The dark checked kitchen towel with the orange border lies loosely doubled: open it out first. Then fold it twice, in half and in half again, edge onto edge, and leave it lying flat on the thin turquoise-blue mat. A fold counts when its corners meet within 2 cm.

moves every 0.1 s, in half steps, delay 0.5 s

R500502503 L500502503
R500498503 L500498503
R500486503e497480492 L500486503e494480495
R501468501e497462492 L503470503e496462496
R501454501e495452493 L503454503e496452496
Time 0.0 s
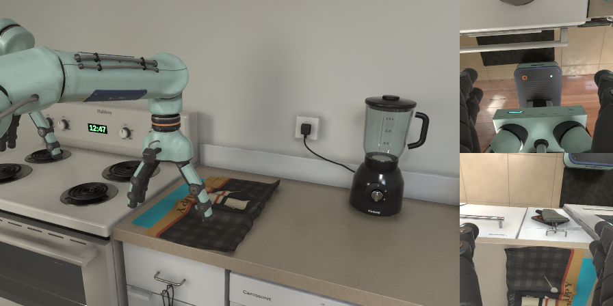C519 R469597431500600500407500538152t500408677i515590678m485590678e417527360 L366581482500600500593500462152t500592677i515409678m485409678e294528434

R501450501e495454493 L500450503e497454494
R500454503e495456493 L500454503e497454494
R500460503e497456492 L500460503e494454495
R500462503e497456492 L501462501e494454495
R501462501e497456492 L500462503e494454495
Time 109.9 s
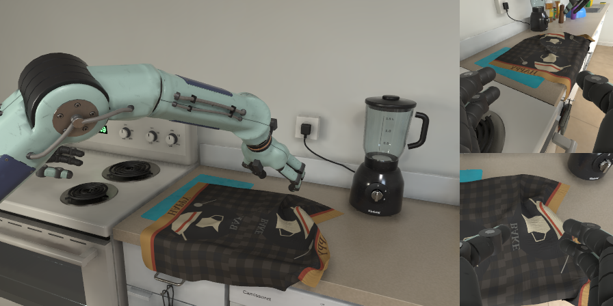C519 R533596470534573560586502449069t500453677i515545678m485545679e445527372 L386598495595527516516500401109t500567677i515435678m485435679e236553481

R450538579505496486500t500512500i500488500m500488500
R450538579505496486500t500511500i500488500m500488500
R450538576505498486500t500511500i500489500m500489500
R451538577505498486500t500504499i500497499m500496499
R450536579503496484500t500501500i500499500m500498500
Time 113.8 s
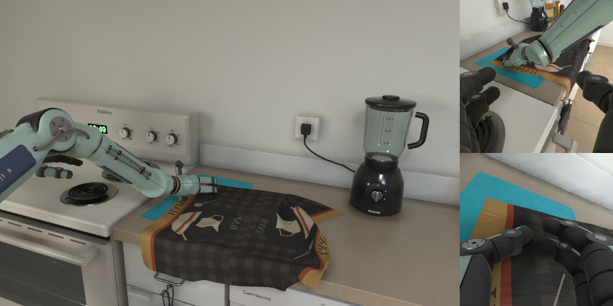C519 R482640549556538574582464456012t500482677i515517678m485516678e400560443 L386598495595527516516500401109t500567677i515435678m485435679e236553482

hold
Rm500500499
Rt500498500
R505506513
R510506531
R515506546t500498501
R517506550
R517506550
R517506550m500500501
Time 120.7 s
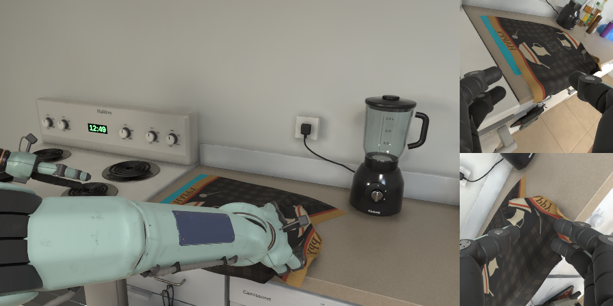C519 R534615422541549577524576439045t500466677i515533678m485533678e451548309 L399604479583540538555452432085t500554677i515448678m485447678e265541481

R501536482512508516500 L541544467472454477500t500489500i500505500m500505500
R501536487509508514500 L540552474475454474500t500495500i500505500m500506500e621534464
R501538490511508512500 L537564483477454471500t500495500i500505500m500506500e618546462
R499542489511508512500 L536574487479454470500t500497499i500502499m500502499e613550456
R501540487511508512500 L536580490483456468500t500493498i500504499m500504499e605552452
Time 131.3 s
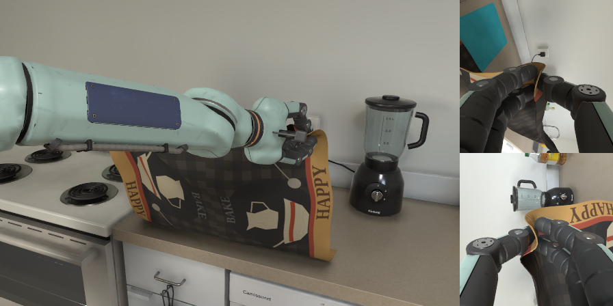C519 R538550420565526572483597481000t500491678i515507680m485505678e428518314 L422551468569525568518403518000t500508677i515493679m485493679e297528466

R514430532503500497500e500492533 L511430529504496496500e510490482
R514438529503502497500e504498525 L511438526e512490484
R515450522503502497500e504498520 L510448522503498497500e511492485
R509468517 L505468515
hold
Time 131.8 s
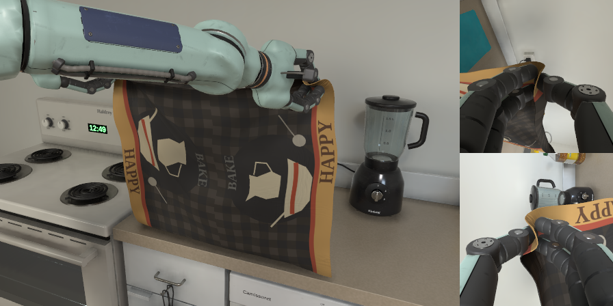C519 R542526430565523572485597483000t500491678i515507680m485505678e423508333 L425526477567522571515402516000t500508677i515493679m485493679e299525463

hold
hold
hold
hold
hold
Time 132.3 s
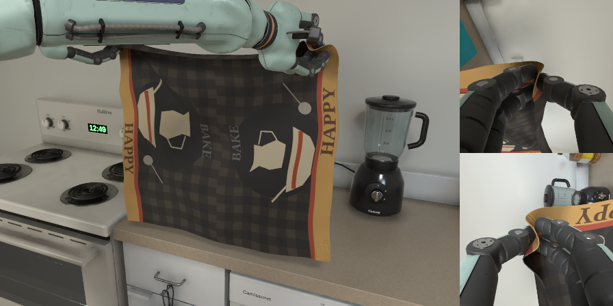C519 R544513434566520573486598485000t500491678i515507680m485505678e424508338 L427512482566520572513402515000t500508677i515493679m485493679e301524460

R506502508
hold
R506500508
hold
hold
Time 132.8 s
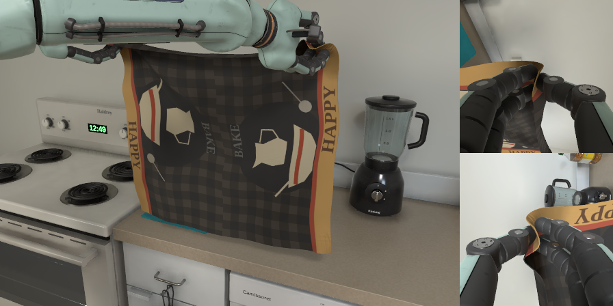C519 R544512434566520572487598485000t500491678i515507680m485505678e424508338 L427512482566519573513402515000t500508677i515493679m485493679e301524460

hold
hold
R503502506
hold
hold
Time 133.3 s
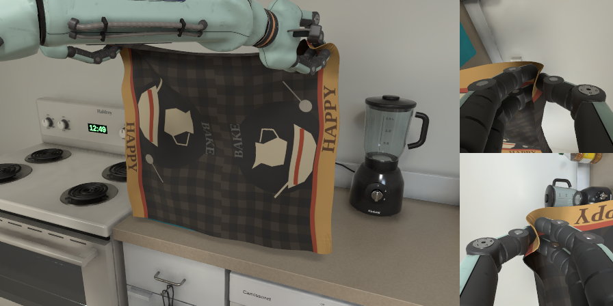C519 R544512435566520573487598485000t500491678i515507680m485505678e424508338 L427512482566519573513402515000t500508677i515493679m485493679e301524460

hold
hold
hold
hold
hold
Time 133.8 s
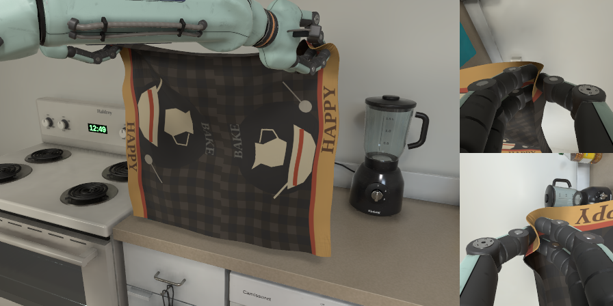C519 R544512435566520572487598485000t500491678i515507680m485505678e424508338 L427512482566519573513402515000t500508677i515493679m485493679e301524460

hold
hold
hold
hold
hold
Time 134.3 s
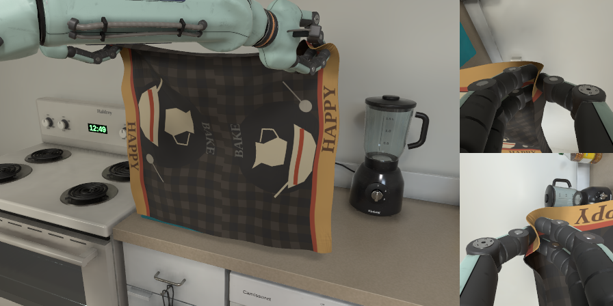C519 R544512435566520572487598485000t500491678i515507680m485505678e424508338 L427512482566519573513402515000t500508677i515493679m485493679e301524460

hold
hold
hold
hold
hold
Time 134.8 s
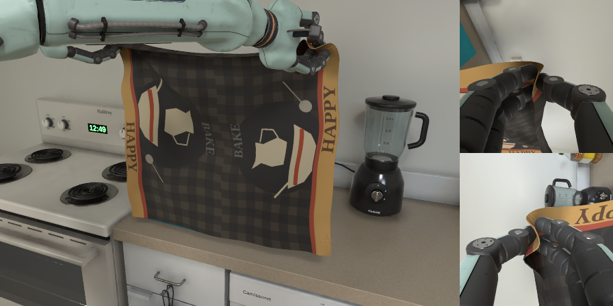C519 R544512435566520572487598485000t500491678i515507680m485505678e424508338 L427512482566519573513402515000t500508677i515493679m485493679e301524460

hold
hold
hold
R504520504 L500522503
R503542506 L500542506
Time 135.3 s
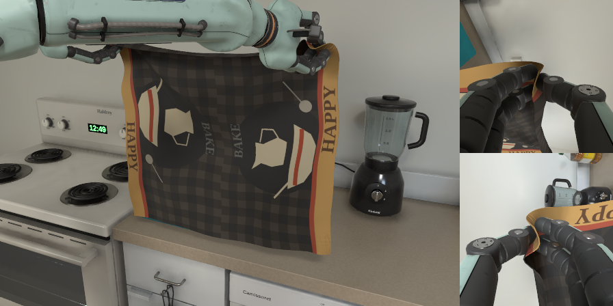C519 R544512435566520572487598485000t500491678i515507680m485505678e424508338 L427512482566519573513402515000t500508677i515493679m485493679e301524460

R506558514 L505558513
R510562522 L509564519e497520521
R514558535500502500500 L511560532499502501500e498526526
R519550542500504500500 L515552543499504501500e497528527
R516544547500504500500 L516546545500506500500
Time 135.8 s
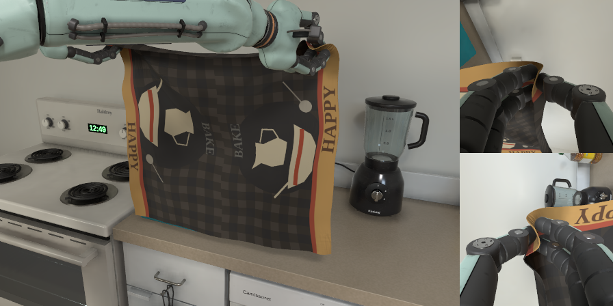C519 R544515435566520572486598485000t500491678i515507680m485505678e425509337 L427515482566519573513402515000t500508677i515493679m485493679e300525461

R518544546499506501500 L516544545
R519542547 L518542543500504500500
R518542549500504500500 L516542547500504500500
R519546550500506500500 L518544549500504500500e500534524
R521544549 L519546550500504500500
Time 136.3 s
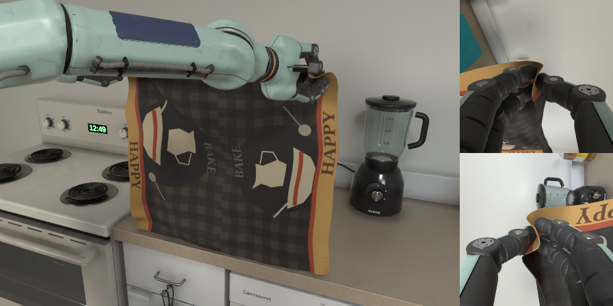C519 R547529441567520571486598486000t500491678i515507680m485505678e432513339 L430529489567520571514402515000t500508677i515493679m485493679e300532468

R521546554500504500500 L521550554500506500500
R524556560500506500500 L523556561500506500500
R526562567500506500500 L524562565500506500500
R528566571499506499500 L528566571e507552525
R529568572499506499500 L529568572500504500500
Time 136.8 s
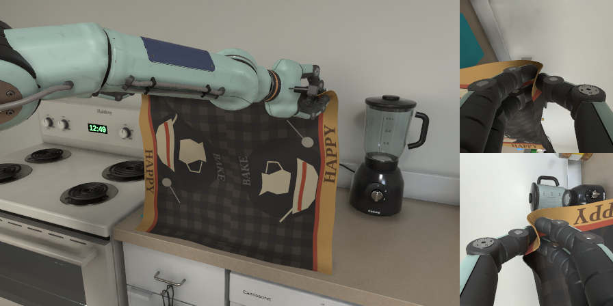C519 R551539452569520569485598486000t500491678i515507680m485505678e437516347 L434538499569520569514402514000t500508677i515493679m485493679e301539473

R529568575500504500500 L530570574499504499500
R529568575500504500500 L529568575
R529568572 L528568574501504499500
R528568574500504500500 L528568574
R530568574 L528568574500504500500
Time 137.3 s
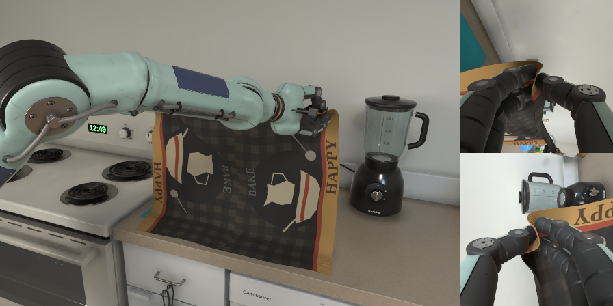C519 R557553467572520566485598486000t500491678i515507679m485505678e445524362 L440553514572520566515402513000t500508677i515493679m485493679e303550479

R529568575500504500500 L530566574e528554501
R532570572 L530566574e534552496
R524568560499502501500 L523568558499502501500
R508562524493498507500 L508562524493498507500
R492548482488496513500 L493550481485494513500
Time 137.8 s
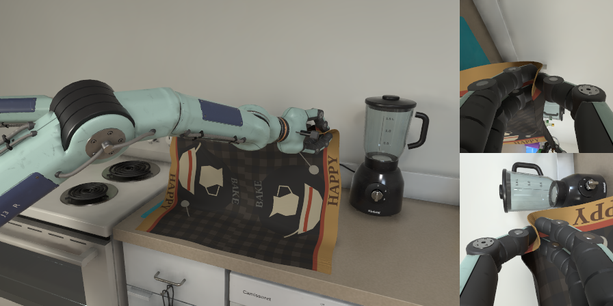C519 R565570486574521564484598487000t500491678i515507679m485505678e452539381 L448570533574520564515402513000t500508677i515493679m485493679e308564483

R480534444483492519500 L482534443483490519500
R475532426480488522500 L472530426481488521500
R474534422478486521500 L471534425480488522500
R474540425477486522500 L471540428477486522500
R474548430474482522500 L474550430474486522500e513474485
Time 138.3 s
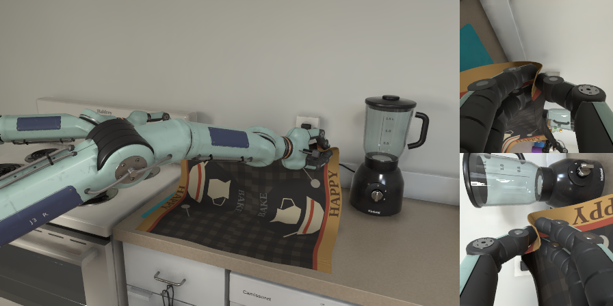C519 R570589500573525563481597483000t500491678i515507679m485505678e453555399 L453589547574525563519403516000t500508677i515493679m485493679e316574481

R476554435473480521500 L476556435474484522500e520484483
R476560435476480521500 L479558437474484522500
R477558439477480520500 L480558439476484521500
R479558443478482518500 L480556444478486518500
R482556451481484515500 L482556451481486515500
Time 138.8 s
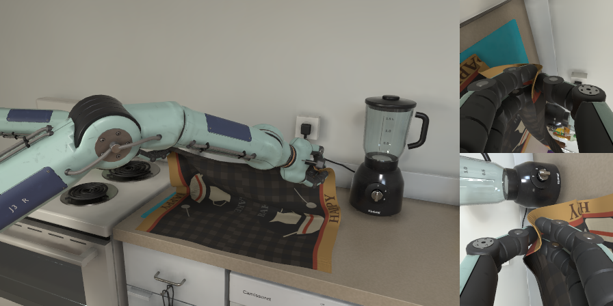C519 R563598481560549564467587464000t500491678i515507679m485505678e451542389 L446598528561548564533412535000t500508677i515493679m485493679e316566479

R482554457484486512500 L484554455484486512500
R485550460485488511500 L485550460485488511500e518504489
R487544467488490508500 L487544467488490511500
R490534475489492506500 L490534478490492508500
R495520487 L495520487
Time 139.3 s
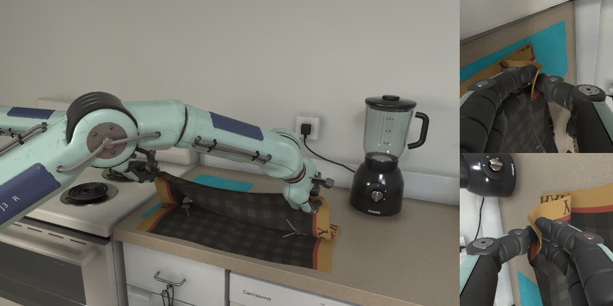C519 R557611466541568561462573444000t500491678i515507680m485505678e452542386 L440611513544568559540426554000t500508677i515493679m485493679e321564476

hold
L500504503499500501500
hold
L501502501
hold
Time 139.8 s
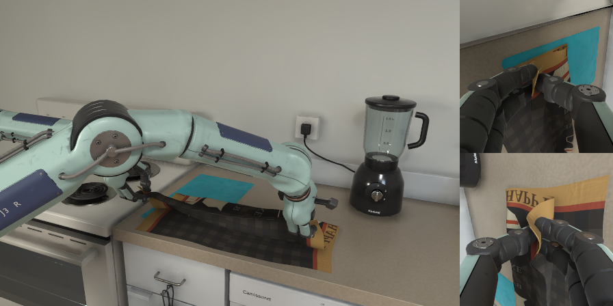C519 R553623456530578555463563432000t500491678i515507680m485505678e455544383 L436623503532577554540437566000t500508678i515493679m485493679e325566473

hold
hold
R500504500
hold
hold
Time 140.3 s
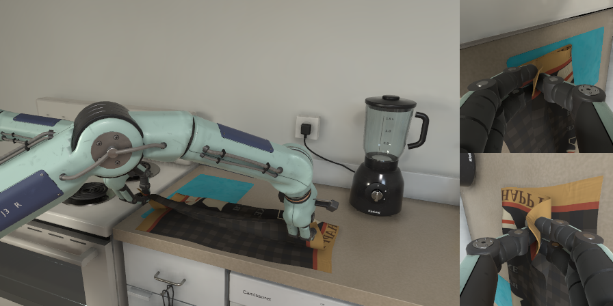C519 R552624455529579555463562431000t500491678i515507680m485505678e455545383 L436624503531578554540438567000t500508678i515493679m485493679e326566473

R500502503
hold
hold
hold
hold
hold
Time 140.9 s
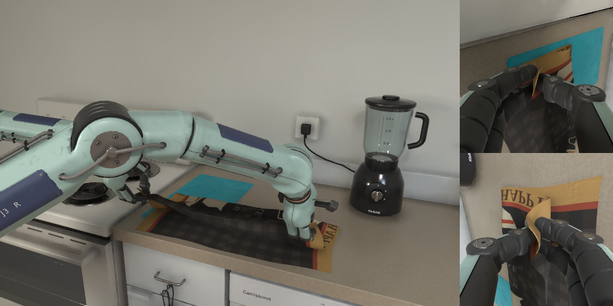C519 R552624455529578555463562431000t500491678i515507680m485505678e455544383 L436623503532578554540438567000t500508678i515493679m485493679e326566473

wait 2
R510510495501498499500 L508510497501498499500
R516518488504496498500 L516518488503498497500
R524526479506496497500 L523526480506498497500
R527528479507496495500 L525528482508496497500
R527528479508496497500 L525528482507496495500
R527528479508496497500 L524528479507496495500
R526526480506498497500 L523528480506496497500e523514483
R522520485506498497500 L519522485506498497500
R512512492 L511514494
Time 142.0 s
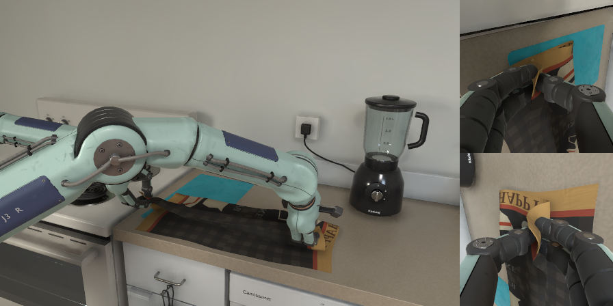C519 R555626452529577557465564431000t500491678i515507680m485505678e457547381 L438626500532577556538436566000t500508678i515493679m485493679e328567471

R504508498
hold
hold
hold
hold
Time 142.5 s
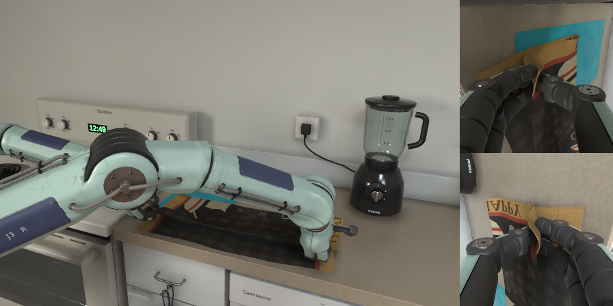C519 R562633447529572563469569435000t500491678i515507680m485505678e463555375 L444633495533572562534430563000t500508677i515493679m485493679e335571467

hold
hold
hold
hold
hold
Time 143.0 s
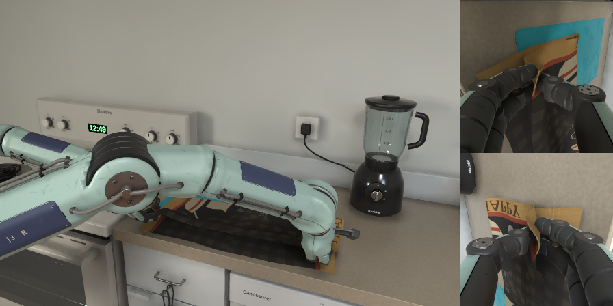C519 R562633447529572563469570435000t500491678i515507680m485505678e463555375 L445633495533571562534430563000t500508677i515493679m485493679e335571467

hold
R501508499504498498500 L498508496504498498500
R503514494508496497500 L497514489507498495500
R502520489513496495500 L498518482511498494500
R501520490514496494500 L496520480514498494500
R501520490514496494500 L495522479514498494500
R502518489514496494500 L496520480514498494500
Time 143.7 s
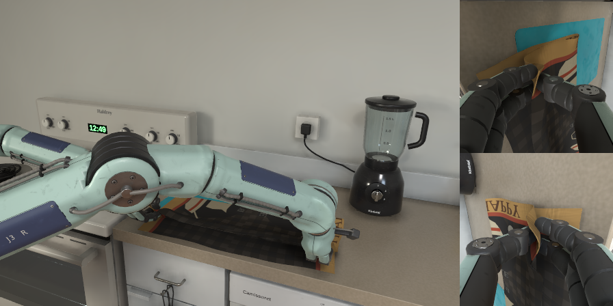C519 R562633447529572563470570435000t500491678i515507680m485505678e463555375 L445633495533571562533430563000t500508677i515493679m485493679e335571467

R501518490514496494500 L496518483514498494500
R502516491513498495500 L498516485511500494500
L498510493
L499508499
hold
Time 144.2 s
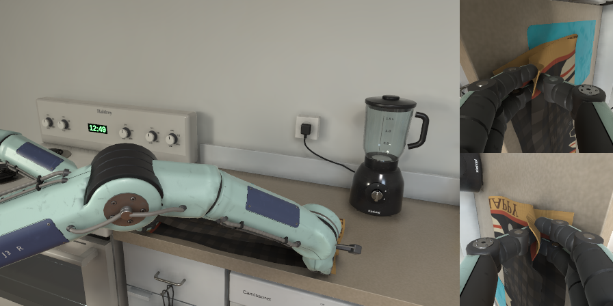C519 R562637444530563572475578442000t500491678i515507680m485505678e465557367 L443636490535562570528422555000t500508677i515493679m485493679e336570465

hold
hold
hold
hold
hold
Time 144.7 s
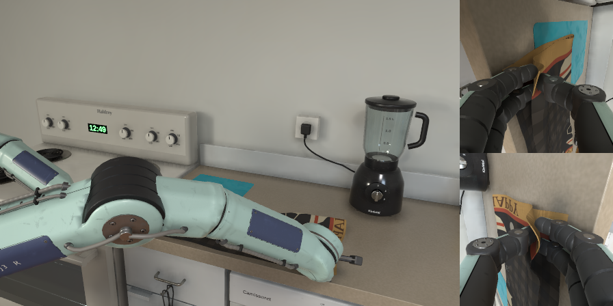C519 R562638442531557576479582447000t500491678i515507680m485505678e467560360 L443638487537556574525417550000t500509678i515493679m485493679e338571464

hold
R496504502 L496504502
R493502502m500487494 L492504500
R494500503t500514493i500488494m500492496 L493502502t500486493i500510495m500510495
R500498506t500508496i500494496m500497498 L499500504t500493496i500505497m500505497
R505496507t500499498i500502498m500505500 L503498506t500502499i500497499m500497499
R503496506t500501499i500500499m500502501 L503496506t500500499i500500499m500500499
R502496504t500498499i500503499m500505500 L502496504t500503499i500497500m500497499e499498501
R500496500t500498500m500503500 L500496500e499498501
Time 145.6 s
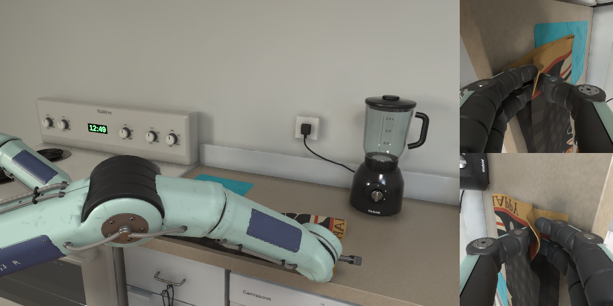C519 R561638442531557576478582447000t500491678i515507680m485505678e467559360 L442638487537556574525417550000t500508678i515493679m485493679e337570464

R497498492t500494500i500507500m500507500 L497498492t500506500i500495500m500494500
R492498482t500498500i500502500m500502500 L492498482t500502500i500498500m500498500
R490498472t500496500i500504500m500504500 L489498474t500504500i500496500m500496500
R486498468t500498500i500501500m500501500 L486500468t500502500m500498500
R486498465t500495500i500505500m500505500 L486500465t500505500i500494500m500495500
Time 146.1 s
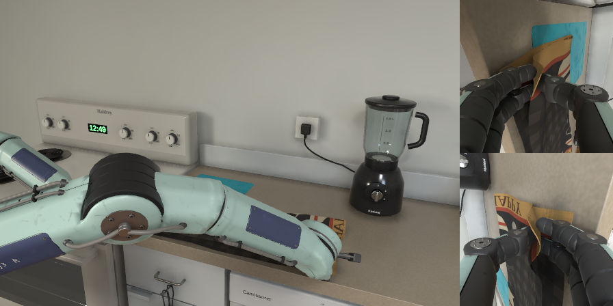C519 R561637443531557576478582448000t500490676i515509678m485509678e467558360 L442637487537556574525417550000t500511676i515491678m485491678e337570465

R486496468499500501500t500498500i500502500m500501500 L487496467499498501500t500502500i500498500m500498500
R487482475488504508500t500496500i500505500m500504500 L490484475488500508500t500504500i500496500m500496500e494480497
R487466485475508513500t500498500i500502500m500502500 L492470485477502514500t500502500i500498500m500498500
R487454491469512513500t500495500i500505500m500505500 L491462492470502516500t500505500i500495500m500495500
R490456491469514513500t500493500i500507500m500507500 L492464490471502514500t500507500i500492500m500492500
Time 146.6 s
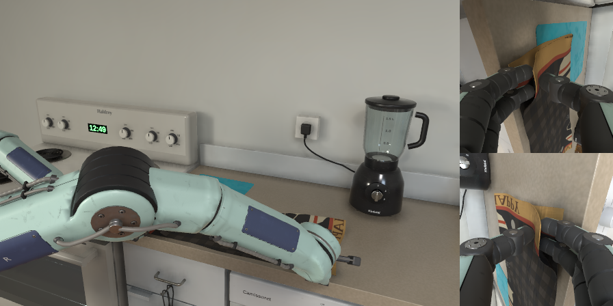C519 R559636437531557576478582448007t500484676i515514678m485514678e465555356 L440636481538556574525417550007t500516676i515486678m485486678e337567464

R497474492479510508500t500491500i500510500m500510500 L498478493481502509500t500510500i500490500m500490500
R501490499490504505500t500489500i500511500m500511500 Lt500511500i500489500m500489500
Rt500491500i500509500m500509500 Lt500509500i500491500m500491500
Lt500505500
R500504503
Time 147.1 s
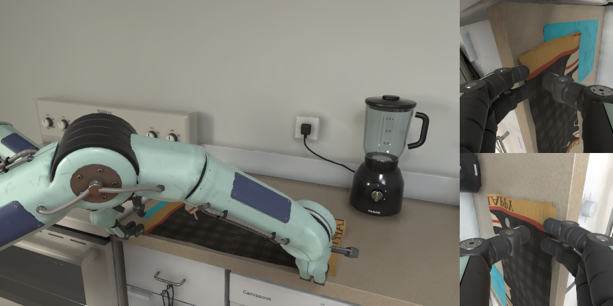C519 R555628430531570564469571437019t500479677i515520678m485520678e457540363 L436629475532570563533429562019t500521676i515480678m485480678e334560464

hold
R496502507 L500504500501500499500t500501500i500499500m500499500
R477490531497500500500 L496510486508504494500
R455476562493500499500i500501500m500501500 L494516471519508488500t500502500i500498500m500498500e500494497
R436464585489500501500e456450536 L491522457529512483500e508496491
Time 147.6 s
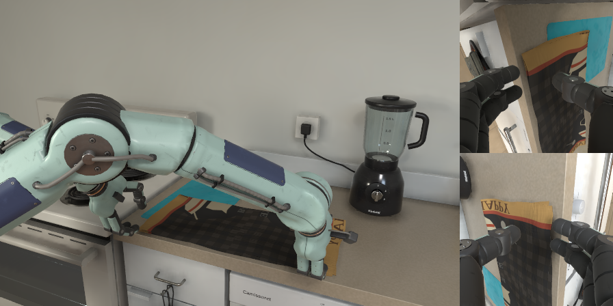C519 R555625429530575558465566434044t500466677i515533678m485532678e456539365 L436627474531575559535434566045t500534676i515467678m485467678e333560464

R427460596487500502500e453452533 L490528448532512480500e517498481
R423462603489500503500e458458529 L490540445532512480500t500502500i500499500m500499500e530506473
R419468607489500503500t500499500e462466530 L492552447530512482500i500499500m500498500e541520467
R418474609487498502500e461474543 L493552454525510485500e541526467
R415484609487498502500e457480556 L497546465516506488500i500499500m500499500
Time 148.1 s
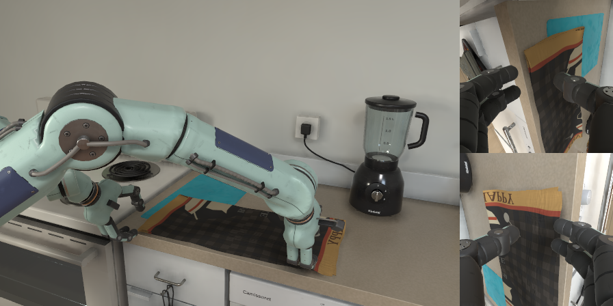C519 R546621440530578555465563431045t500465677i515533678m485533678e451533370 L435629468539564566533423555048t500536676i515465678m485465678e333560464

R412492609487498505500 L499528480508504494500
R410500608489496506500
R412504606489496506500 L501502501500500500500
R412508606488494508500
R410508608488494508500 L500504503
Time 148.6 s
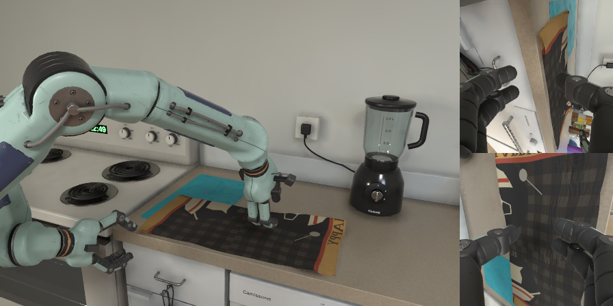C519 R527613463528583548464556425046t500465677i515534678m485533678e443526378 L434638456553541574524409534052t500538676i515464678m485464678e340563459

R412510606489496506500
R412512603489496506500
R411516598489496506500
R411524589489496506500 L501502501
R413532581489498506500e468540560
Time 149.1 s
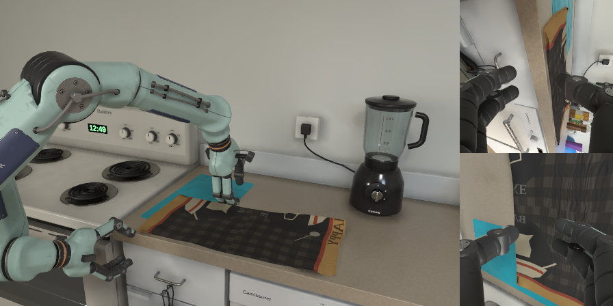C519 R501613494521590539464544418047t500464677i515534678m485533678e431529402 L434640454555539574523408531052t500538676i515464678m485463678e343566457

R414538574489498506500
R417544568489498506500
R424542560492500506500
R437536548493500505500
R463522529
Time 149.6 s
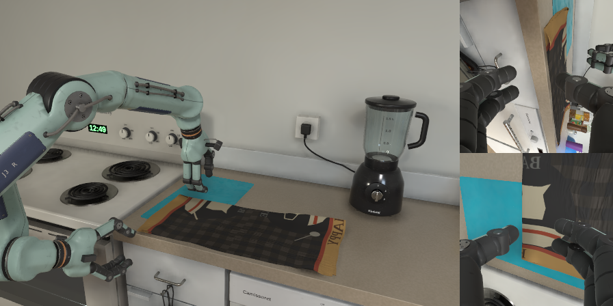C519 R477618517515594530465534413047t500464677i515534678m485533678e421540422 L433640454555539574523408531052t500538676i515464678m485463678e343566457

hold
R502502504
hold
hold
hold
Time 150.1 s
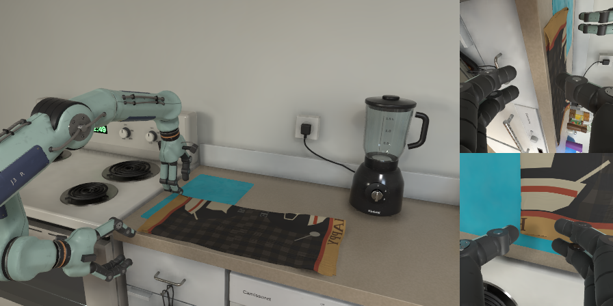C519 R459626530511597523464526410047t500464677i515534678m485533678e414553435 L434640454555539574523408531052t500538676i515464678m485463678e343566457

R509518517
R516532530501500501500
R517544535
R514542529503500500500
R509536517
R505526510
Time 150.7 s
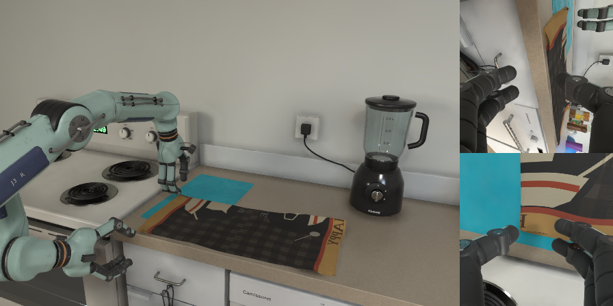C519 R460627531511597524464526410047t500464677i515534678m485533678e414555436 L433640454555539574523408531052t500538676i515464678m485463678e343566457

R503522506
R502516507
R502510507
hold
hold
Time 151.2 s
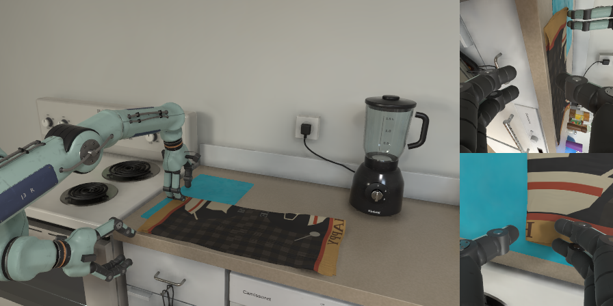C519 R462635536510596525464527411047t500464677i515534678m485533678e416568440 L434640454555539574523408531052t500538676i515464678m485463678e343566457

R503506506
R503508506
R503510506m500501500
R501510501499500501500
R498510496494500503500
R495512487492500503500m500502501
R492512482489500503500m500503501
R492510479487500505500i500504501
R492512479486500506500m500505501
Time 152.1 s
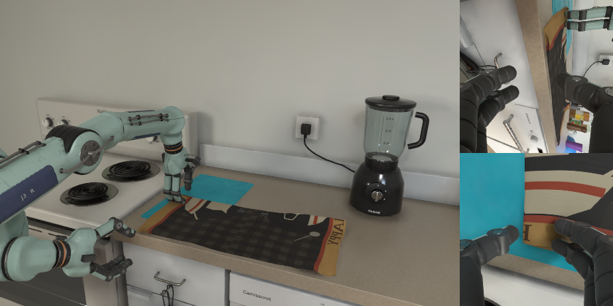C519 R462638535510596525464527411045t500464677i515532678m485532678e416568440 L433640454555539574523408531052t500538676i515464678m485463678e343566457

R492512479486500506500i500505502
R492512479487500505500
R496512486492500503500m500505502
R500512494494500503500i500505502
Ri500506501
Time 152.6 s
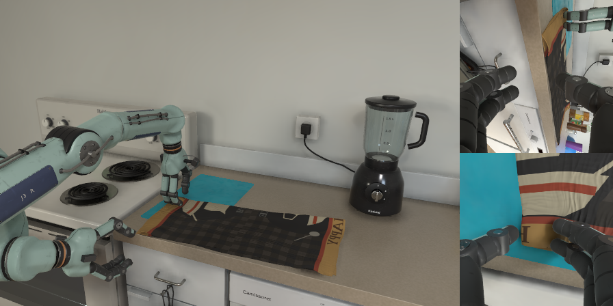C519 R459638530506598516463517409044t500464677i515531677m485532677e416570440 L434640454555539574523408531052t500538676i515464678m485463678e343566457

hold
hold
hold
hold
hold
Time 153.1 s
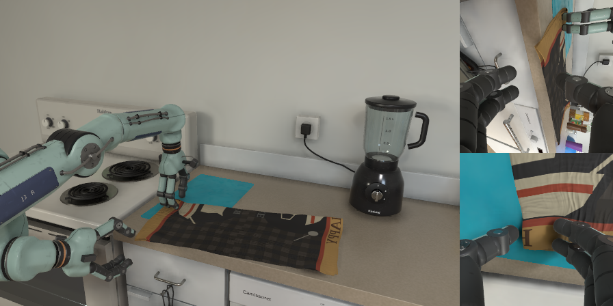C519 R458639526503599510463511408046t500464677i515533678m485534678e416571441 L434640454555539574523408531052t500538676i515464678m485463678e343566457

R506494508503502497500
R509476511510502495500
R520458526521500492500i500502500m500502500
R532452542529500489500i500498499m500498499
R551468563532500486500i500497499m500497499
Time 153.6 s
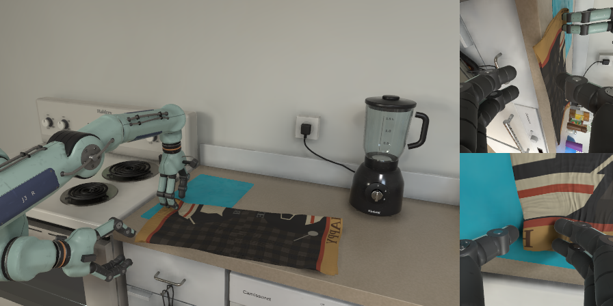C519 R458639526503599510463510408047t500464677i515534678m485534678e416571441 L433640454555539574523408531052t500538676i515464678m485463678e343566457

R566488579535500486500i500497500
R572500587538500485500i500498500
R569502584538500485500
R554514568529500489500
R541530548519500491500
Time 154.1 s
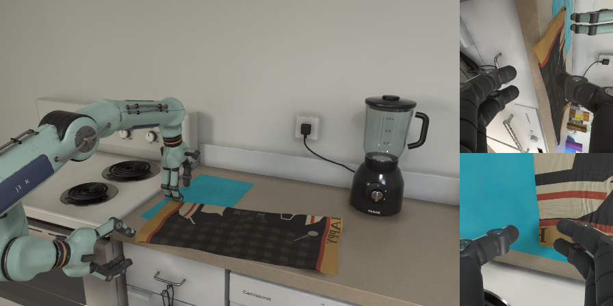C519 R463630531510596525463527411049t500464677i515536678m485536679e416559437 L433640454555539574523408531052t500538676i515464678m485463678e343566457

R526536531
R515532519506500497500
R508528512
R505520510
hold
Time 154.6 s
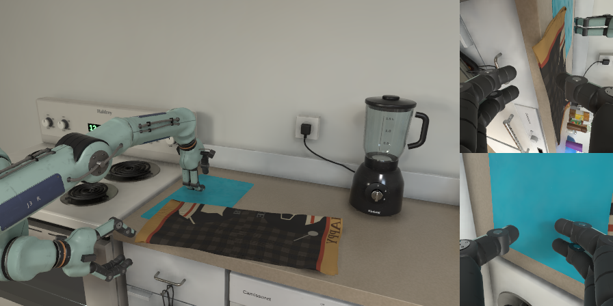C519 R478630550520584550468554422047t500464677i515534678m485534678e421573438 L434640454555539574523408531052t500538676i515464678m485463678e343566457

R505508507
R505508507
hold
hold
R503510503497500500500
